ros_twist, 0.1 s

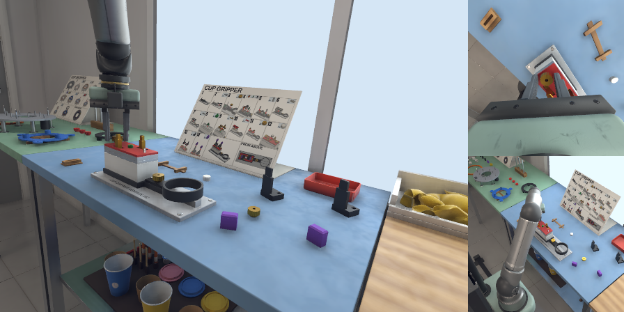R 461 338 109, 0 0 -100, 85 -52 0, 32. Base. Camera 114 -286 246, 79 56 -25, 59 -80 8

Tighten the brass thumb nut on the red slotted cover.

twist: {linear: {x: 0.003, y: -0.003, z: 0.002}, angular: {x: -0.01, y: -0.01, z: 1.91}}
gripper: {position: 0.032}
cmd_vel: {linear: {x: 0.000, y: 0.000}, angular: {z: 0.00}}
